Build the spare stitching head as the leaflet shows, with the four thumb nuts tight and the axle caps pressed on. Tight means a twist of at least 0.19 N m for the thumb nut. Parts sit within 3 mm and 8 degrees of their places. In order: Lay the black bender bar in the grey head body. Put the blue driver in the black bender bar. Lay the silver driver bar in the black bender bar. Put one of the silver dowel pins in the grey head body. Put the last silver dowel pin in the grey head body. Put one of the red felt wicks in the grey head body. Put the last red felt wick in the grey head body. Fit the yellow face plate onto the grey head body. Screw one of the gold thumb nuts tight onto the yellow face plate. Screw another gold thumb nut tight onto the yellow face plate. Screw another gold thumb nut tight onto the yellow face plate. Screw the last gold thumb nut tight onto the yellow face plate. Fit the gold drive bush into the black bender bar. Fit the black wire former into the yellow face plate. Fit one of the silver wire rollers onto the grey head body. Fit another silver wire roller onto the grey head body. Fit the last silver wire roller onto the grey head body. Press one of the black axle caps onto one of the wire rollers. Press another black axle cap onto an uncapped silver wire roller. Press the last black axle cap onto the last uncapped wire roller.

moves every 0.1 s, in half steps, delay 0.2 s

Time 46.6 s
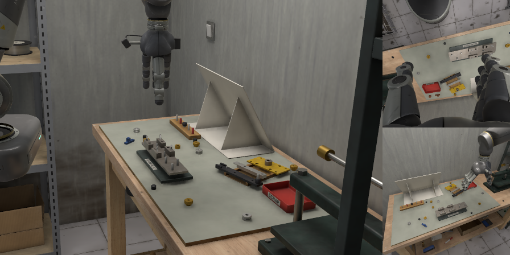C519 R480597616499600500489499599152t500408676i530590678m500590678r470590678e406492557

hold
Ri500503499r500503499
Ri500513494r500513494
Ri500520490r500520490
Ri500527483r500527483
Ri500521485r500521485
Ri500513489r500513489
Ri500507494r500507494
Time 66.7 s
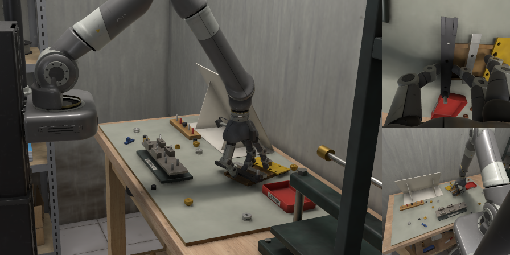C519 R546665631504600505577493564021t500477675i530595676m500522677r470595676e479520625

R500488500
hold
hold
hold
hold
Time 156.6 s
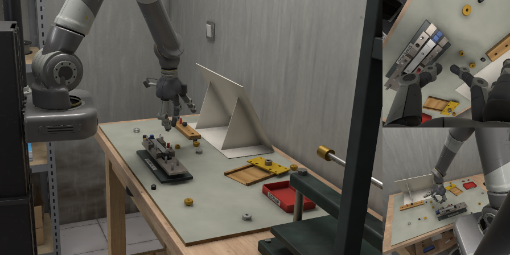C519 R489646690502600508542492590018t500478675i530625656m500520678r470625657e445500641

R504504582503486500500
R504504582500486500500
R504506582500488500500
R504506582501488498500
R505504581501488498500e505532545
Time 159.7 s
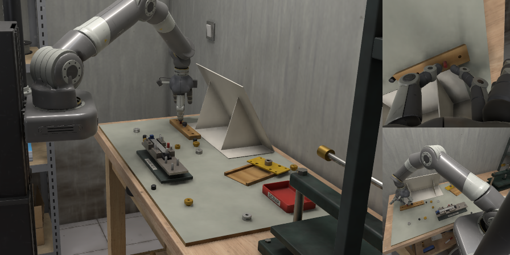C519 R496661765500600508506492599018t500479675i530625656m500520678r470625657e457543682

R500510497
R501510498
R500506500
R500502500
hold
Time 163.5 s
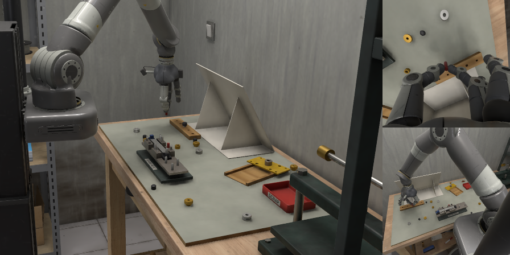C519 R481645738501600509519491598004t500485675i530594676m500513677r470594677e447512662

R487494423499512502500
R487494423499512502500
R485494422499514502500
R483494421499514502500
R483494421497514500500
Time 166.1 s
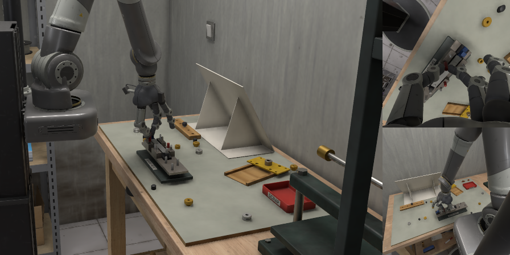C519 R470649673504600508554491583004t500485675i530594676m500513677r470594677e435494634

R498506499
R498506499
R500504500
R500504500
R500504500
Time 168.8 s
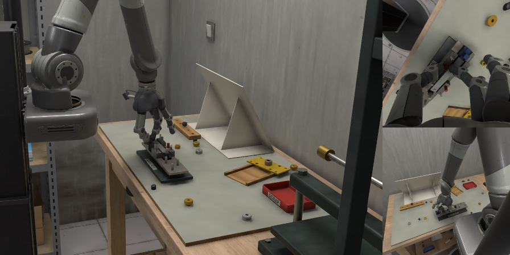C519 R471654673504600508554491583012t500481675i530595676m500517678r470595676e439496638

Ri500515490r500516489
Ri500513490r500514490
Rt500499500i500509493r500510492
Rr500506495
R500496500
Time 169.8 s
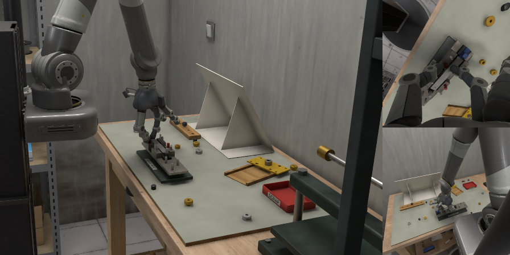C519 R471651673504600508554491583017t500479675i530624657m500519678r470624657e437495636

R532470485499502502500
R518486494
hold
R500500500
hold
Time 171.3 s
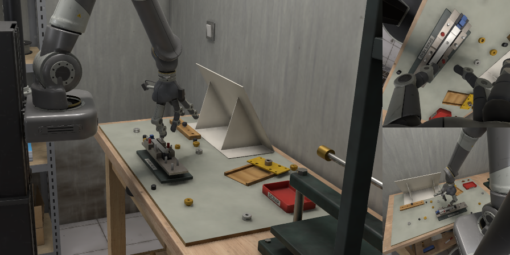C519 R491643662503600506556493582035t500470675i530625657m500528678r470625657e442495628

R574504461
R572502463497502500500
R574502464497502500500
R574504464499504502500
R576504465499504502500
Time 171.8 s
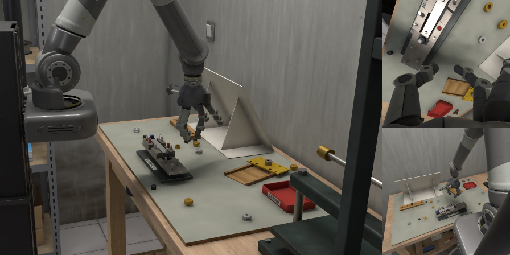C519 R512644652501600504558496581035t500470675i530625657m500528678r470625657e453500626

R578504469497502500500
R578506485
R580508505498502499500e545536517
R582510516
R580510522498502499500
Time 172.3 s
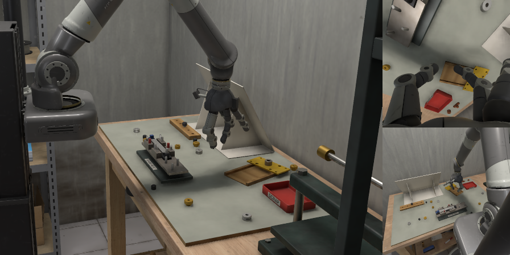C519 R534646645500600503560498580035t500470675i530625657m500528678r470625657e466508626

R577510522
R578510523500502500500
R581512523
R582512522500502497500
R576514519500502497500
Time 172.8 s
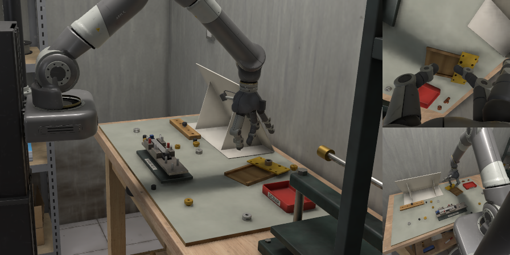C519 R556649651499600501562500579035t500470675i530625657m500528678r470625657e480523631

R565518518
R546528513501502498500
R523536506
R507532501
R501520498
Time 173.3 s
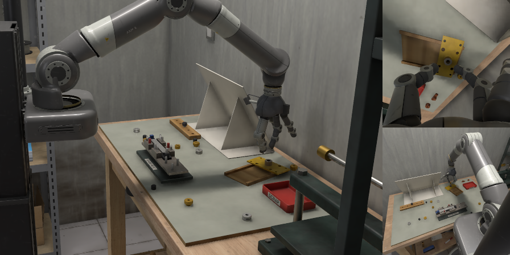C519 R573655656499600501563500578035t500470675i530625657m500528678r470625657e489538634

R500512500
hold
hold
hold
R500500500
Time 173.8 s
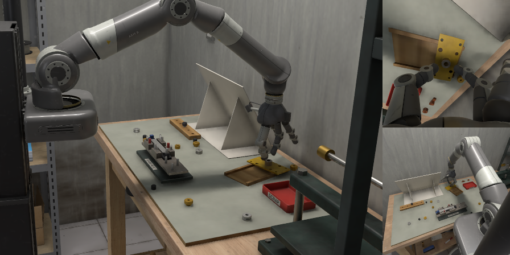C519 R574659656500600501563499577035t500470675i530625657m500528678r470625657e490540634

R500506500
R500510500
R501510498
R501510498
R498510499
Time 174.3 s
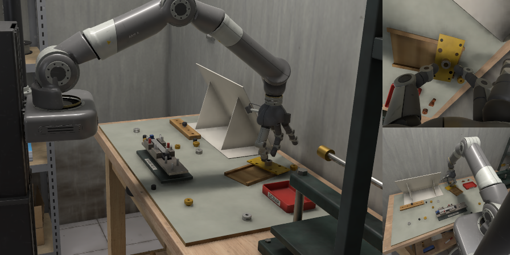C519 R574661656500600501563499577035t500470675i530625657m500528678r470625657e491541634

R497510500
R500510500
R500510500
R500510500
R500508500
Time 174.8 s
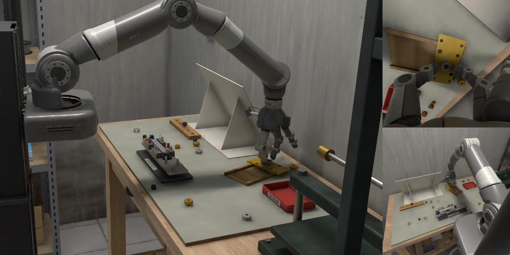C519 R574664656500600501563499577035t500470675i530625657m500528678r470625657e491542634

R500508500
R500506500
hold
hold
Rt500503500m500496500
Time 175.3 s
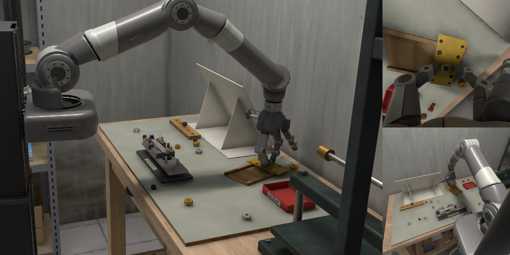C519 R574666656500600501563499578035t500470675i530625657m500528678r470625657e492543634

Rt500507500m500493500
Rt500505499i500498502m500491498r500498502
Rt500502500i500499500m500498500r500500501
Rt500504501i500500499m500497501
Rt500503501i500501499m500502501
Rt500500501m500499500
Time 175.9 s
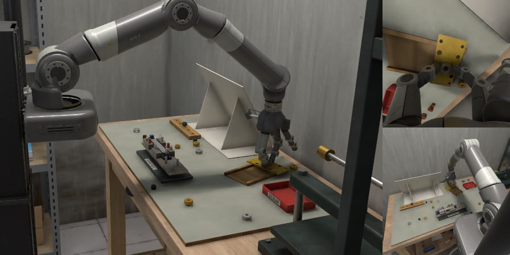C519 R574666656500600501563499578024t500475675i530623658m500522678r470624658e492543634

Rt500508497i500498502m500485495r500499501
Rt500516493i500493506m500473488r500496504
Rt500519492i500493506m500471487r500492507
Rt500519492i500492506m500472487r500491507
Rt500520491i500492506m500470485r500492506
R500494500i500492506r500492505
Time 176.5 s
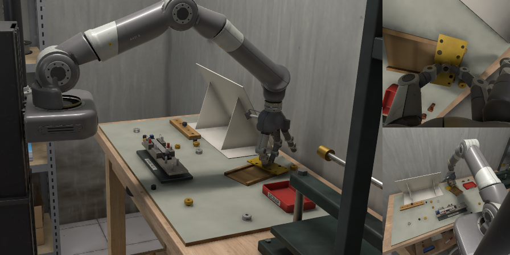C519 R574666656500600501563499578018t500477675i530620661m500519677r470619662e492544634

R500488500i500492505r500493505
R500480500i500492505m500469484r500493504
R500476500t500520491i500492505m500468484r500494504
R500476500i500492505r500497502
R500484500i500491504r500497502
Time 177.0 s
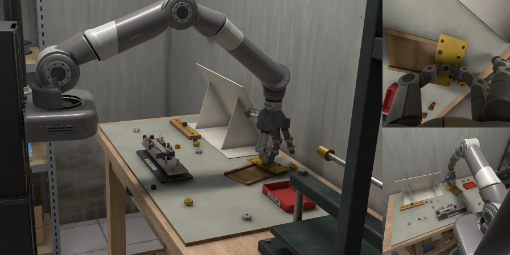C519 R574663656500600501563499577018t500478675i530606670m500519677r470605672e491542634

R500490500i500494503r500499500
Ri500495502r500501499
Rr500500499
Rr500497501
Rr500495502
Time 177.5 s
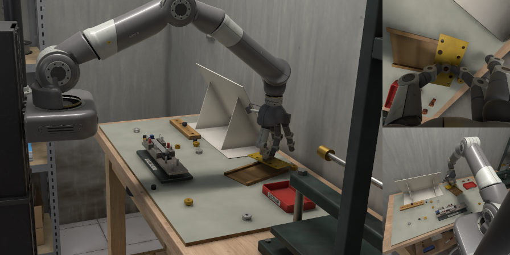C519 R574661656500600501563499578018t500478675i530595676m500519677r470603673e490541634

R498494499r500494503
R497486498
R494476498
R490468497
R479464494
R469462491499502502500
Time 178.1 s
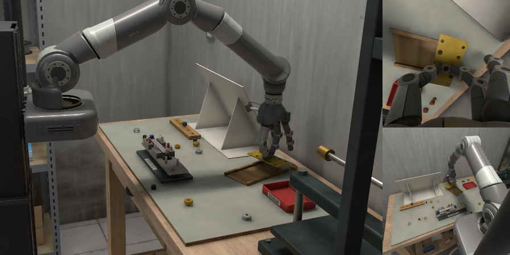C519 R573658656500600501563499577018t500478675i530595676m500519677r470596676e489539633

R457470487499504502500
R447480484500504500500
R442484483500504500500
R441484481499504502500
R442486483499504502500
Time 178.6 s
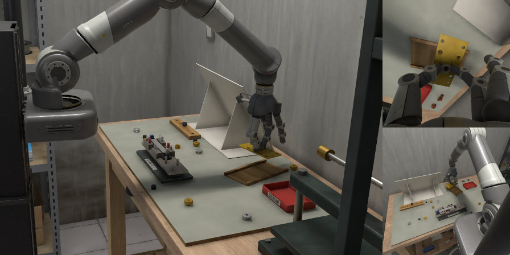C519 R564651653500600501565499576018t500478675i530595676m500519677r470596676e482527631

R442488483499504502500
R441486481500506503500
R441486481502506501500
R442486483500504500500
R441486487499504502500
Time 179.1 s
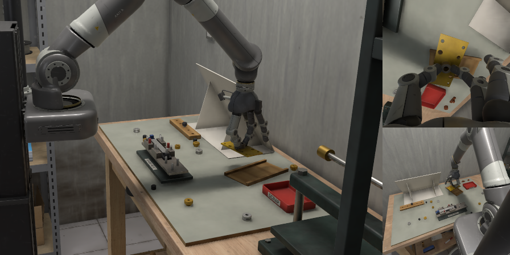C519 R546647647500600501569499573018t500478675i530595676m500519677r470596676e470513628

R441488497499506502500
R441492507499506502500
R444494517499506502500
R444494522499506502500
R443494524500506500500
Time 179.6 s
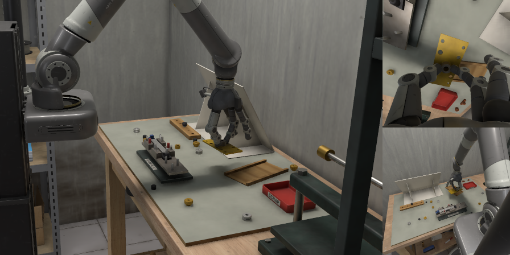C519 R529645646500600501572499569018t500478675i530595676m500519677r470596676e460505628

R441494523502506501500
R444494522500504503500
R446494524499504502500
R445496525500506500500
R445494525502506501500
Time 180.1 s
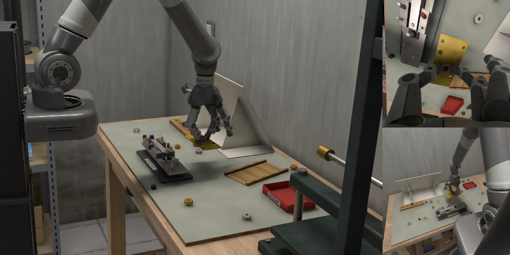C519 R513644652500600501576500565018t500478675i530595676m500519677r470596676e451500630

R443494524502506501500
R444494522499506502500
R443496524499506502500
R445496525500506500500
R446496524500506500500
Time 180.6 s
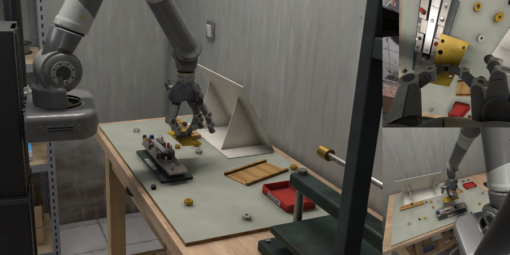C519 R498643659500600501580500560018t500478675i530595676m500519677r470596676e443496632

R444496522502506501500
R447498522502504501500
R452500519499504502500
R466510514499504502500
R483518509
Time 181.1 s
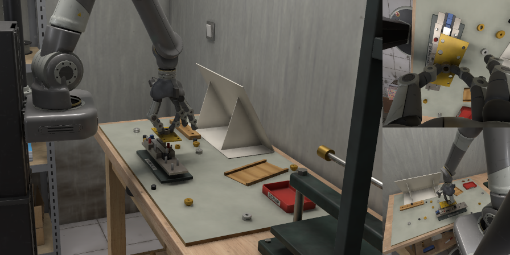C519 R484643665500600501583499556018t500478675i530595676m500519677r470596676e436494632

R495518503
R500512500
hold
R498498499
hold
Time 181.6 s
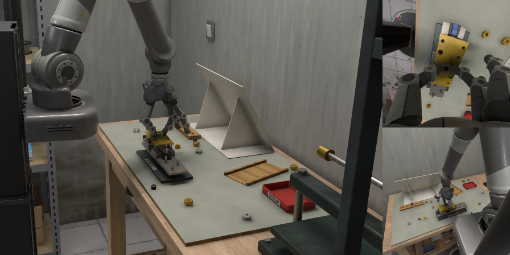C519 R479647667499600501584500555018t500478675i530595676m500519677r470596676e437495636

hold
R500498500501500498500
hold
R500498500501498498500
hold
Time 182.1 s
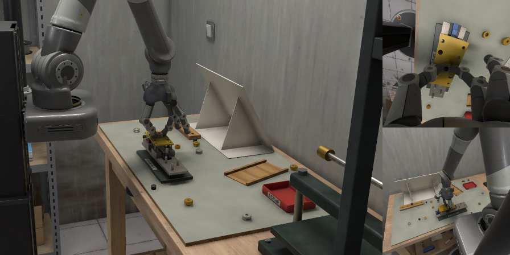C519 R479647667500600501584499555018t500478675i530595676m500519677r470596676e437495635

R500500500500496500500
hold
R500500500501498498500
R500500500501498498500
R498500499501496498500
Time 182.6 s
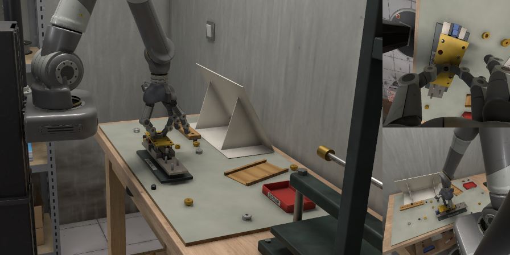C519 R479648667500600502582499557018t500478675i530595676m500519677r470596676e437495636

hold
R498498499500498500500
hold
hold
hold
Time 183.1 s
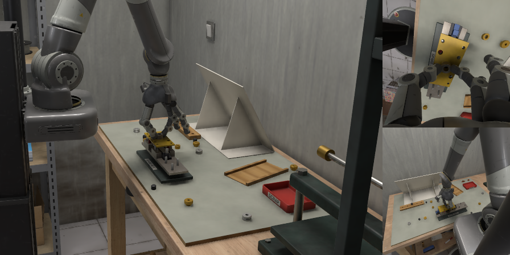C519 R479648667501600503581498559018t500478675i530595676m500519677r470596676e437495635

R501500498
R501502498500498500500
R500502500
R500502500
hold
R500500500
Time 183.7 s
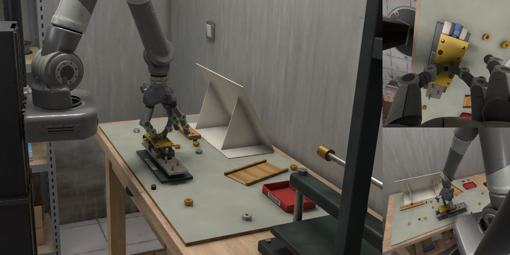C519 R479649667501600502580498560018t500478675i530595676m500519677r470596676e438495636

R500502500
R498504499
hold
R500500500
R500502500
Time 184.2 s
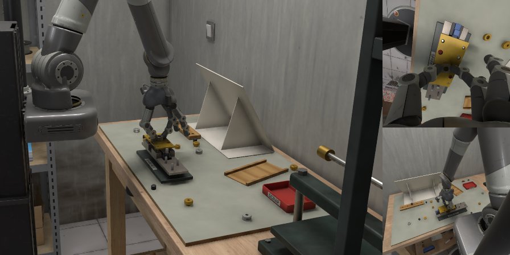C519 R479650667501600502580498560018t500478675i530595676m500519677r470596676e439496637

R500502500
R501502498
hold
R498500499
R498502499
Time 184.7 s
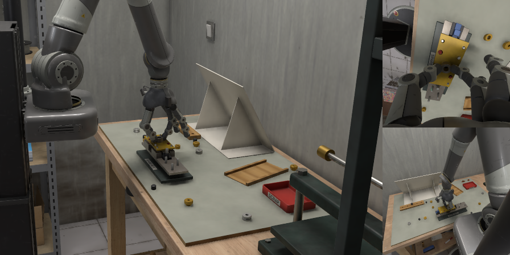C519 R479651667501600502580498560018t500478675i530595676m500519677r470596676e440496637

R500502500
R500502500
R500502500t500519492m500467483r500499500
R498502499
R500500500
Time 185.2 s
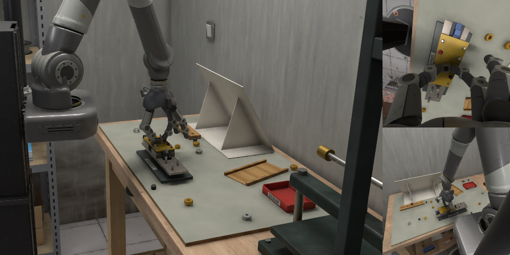C519 R479653667501600502580498560018t500478675i530595676m500519677r470596676e441497638

R500500500
R500502500
hold
R500498500
hold
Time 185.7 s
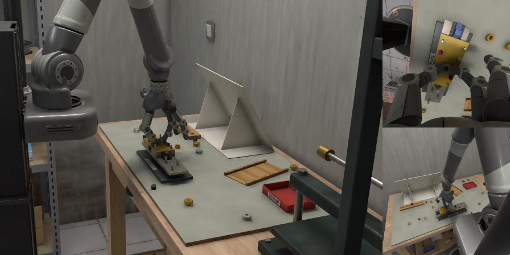C519 R479653667501600502580498560017t500478675i530595676m500519677r470595676e441497638

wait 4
R500500500t500514495m500476489
Rt500504499m500493498
Rt500499500m500501500
Rt500498500m500502500
Rt500497500m500503500
Rt500496500i500502499m500504500r500502499
Rt500493500i500515492m500506500r500515492
Rt500492500i500517491r500517491
Rt500493501i500516490r500516490
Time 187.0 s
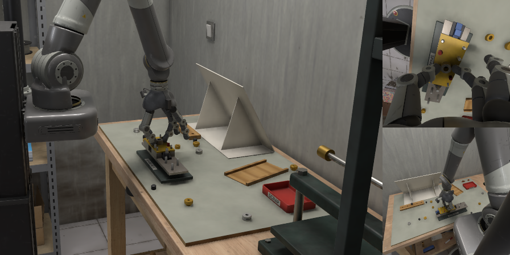C519 R479653667501600502580498560028t500473675i530599674m500525677r470599674e441497638

Rt500494501i500515489r500515489
Ri500512490r500513490
Ri500509493m500501501
Rr500505496
Rt500502500
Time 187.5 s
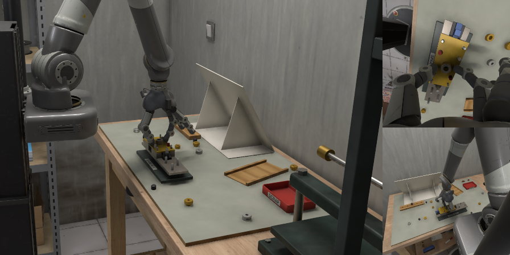C519 R479653667501600502580498560039t500466676i530622659m500528678r470622659e441497638

Rt500504500
R500498500
R500494500
R500486500
R500472500499500502500
R498464506498502503500
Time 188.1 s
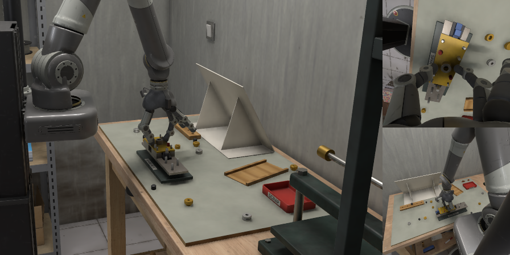C519 R479652667501600503580498560037t500469676i530624657m500529678r470625657e440496637

R493470525499508502500
R487482546499512502500
R482494562499516502500
R479504565500518500500
R479506565500518500500
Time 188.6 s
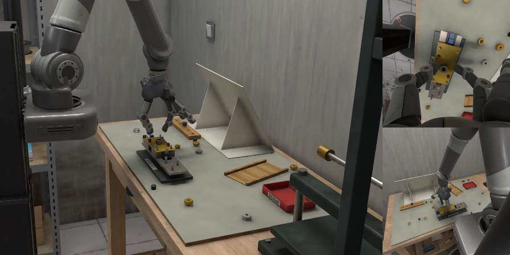C519 R477645674500600501584499554036t500469676i530624657m500529678r470625657e435495637

R479506565500518500500
R480508568500518500500
R480508568502518501500
R481506566502518501500
R482506565501518498500
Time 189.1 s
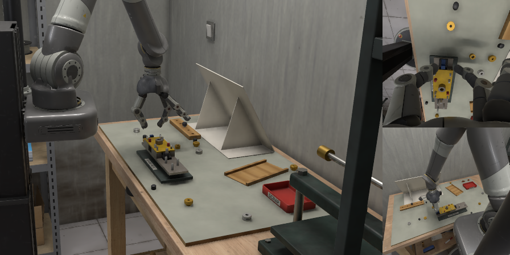C519 R470647694500600500593500536036t500469676i530624657m500529678r470625657e434499650

R481510564501518498500
R482520562502516501500
R487540546502510501500
R493556525501504498500
R494552513
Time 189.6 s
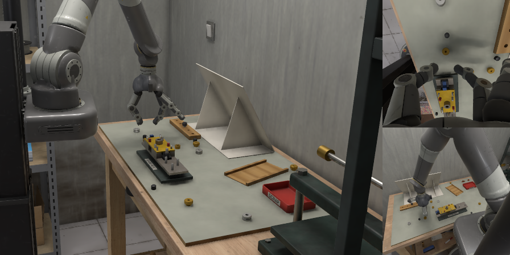C519 R465653711500600500598500521036t500469676i530624657m500529678r470625657e433506662

R497542508
R498528503
R498516499
R500506500
hold
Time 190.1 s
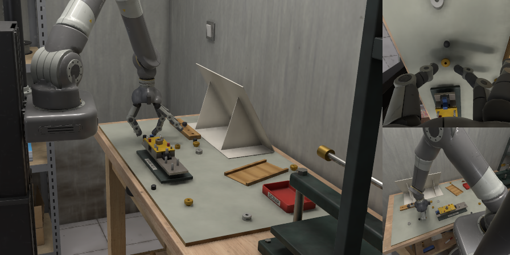C519 R464663713500600501598499521036t500469676i530624657m500529678r470625657e435512669

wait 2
R498502499
R498506499
R498508499
R498510499
R498510499
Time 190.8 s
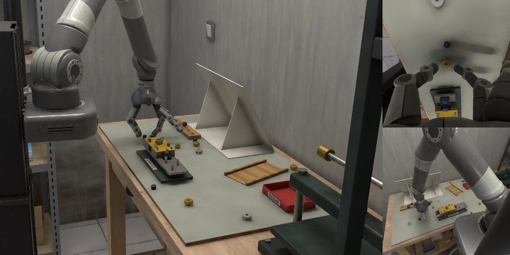C519 R464665713500600501598499521036t500469676i530624657m500529678r470625657e436513670

R500510500
R500510500
R500512500
R500512500
R500510500
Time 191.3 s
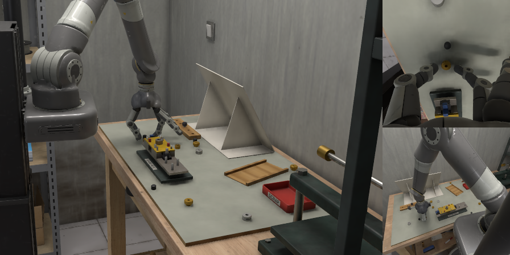C519 R464668713500600501598499521036t500469676i530624657m500529678r470625657e437514672

R501506498
R501504498
hold
R500502500
R500502500
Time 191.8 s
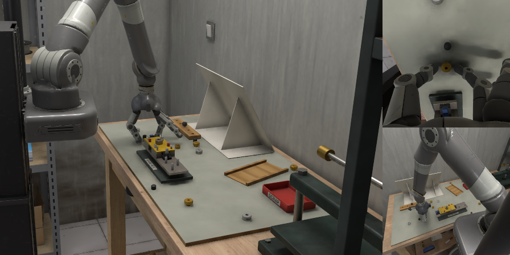C519 R464670713500600501598499521036t500469676i530624657m500529678r470625657e437516673

R500500500
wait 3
Rm500500499
hold
Rt500501500m500499500
Rt500509500m500491500
Rt500503499m500497499r500499501
Rt500507498i500496504m500492498r500495504
Rt500510497i500493506m500488496r500493506
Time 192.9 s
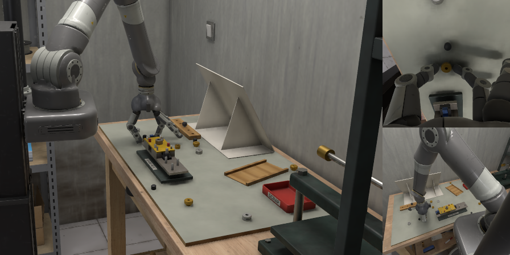C519 R463670713500600501598499521029t500472676i530624657m500524678r470625657e437516673

Rt500510497i500493506m500487496r500492506
Rt500498501i500503497m500502501r500504497
Rt500501500i500503497m500497500r500503498
Rt500505498i500497502m500491497r500495504
Rt500507498i500492506m500488496r500492506
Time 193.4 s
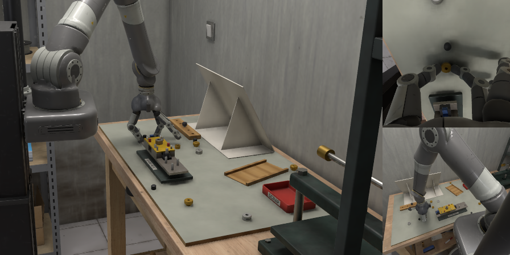C519 R464670713500600501598499521022t500476675i530620661m500521677r470621660e437516673

Rt500508498i500492506m500488496r500492506
Ri500492506r500492505
Rt500508498i500492505r500492505
Ri500492505r500492505
Ri500492505r500492505
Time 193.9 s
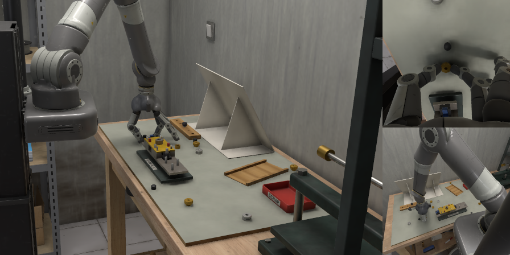C519 R464670713500600501598499521019t500477675i530610668m500519677r470609669e437516673

Ri500492505r500492505
R500496500i500492504r500493504
R500492500
R500482500
R500472500i500497501m500488496
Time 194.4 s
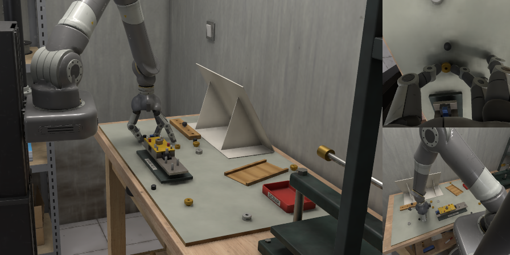C519 R464669713500600501598499521019t500477675i530598675m500520677r470598675e437515672

R501460498
R500450497
R500444497
R499444494
R502454478
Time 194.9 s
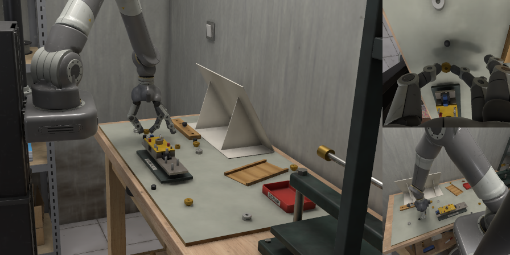C519 R464657712501600501598499521019t500477675i530595676m500520677r470598675e433508665

R503468457
R505480445
R506486441
R506488441
R507488439
